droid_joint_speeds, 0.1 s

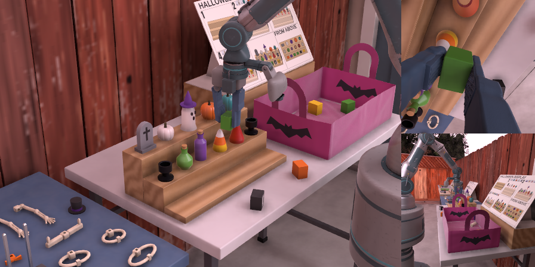R joints -18 21 113 0 46 -78, 489 152 171, 1 0 -100, -99 -13 -1, 29. Torso joints 99. Base. Camera -345 1408 861, 54 -72 -43, -80 -60 -1

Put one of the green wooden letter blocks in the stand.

[-0.17, 0.16, 0.41, 0.01, -0.55, 0.70, 0.84, 0.000, 0.000, 0.000, 0.00]
